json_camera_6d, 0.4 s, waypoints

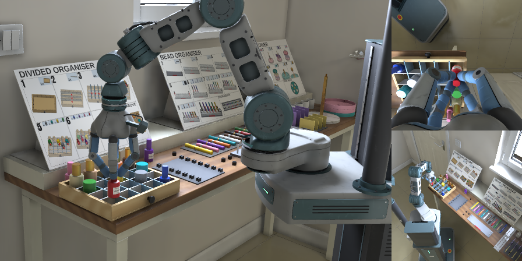R -204 100 1273, -5 96 28, -99 -2 -12, 11, tips 0 -16 157, 16 0 157, 0 15 157, -15 0 157. Base. Camera 589, 5 -96 -29
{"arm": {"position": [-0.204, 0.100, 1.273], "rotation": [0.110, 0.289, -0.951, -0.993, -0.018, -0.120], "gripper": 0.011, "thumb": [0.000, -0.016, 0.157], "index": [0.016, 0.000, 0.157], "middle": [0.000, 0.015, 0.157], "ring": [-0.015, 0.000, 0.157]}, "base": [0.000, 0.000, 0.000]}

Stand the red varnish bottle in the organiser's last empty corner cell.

{"arm": {"position": [-0.206, 0.137, 1.284], "rotation": [0.110, 0.289, -0.951, -0.993, -0.019, -0.120], "gripper": 0.000, "thumb": [0.000, -0.005, 0.152], "index": [0.000, 0.000, 0.148], "middle": [0.000, -0.003, 0.148], "ring": [0.001, 0.000, 0.148]}, "base": [0.000, 0.000, 0.000]}
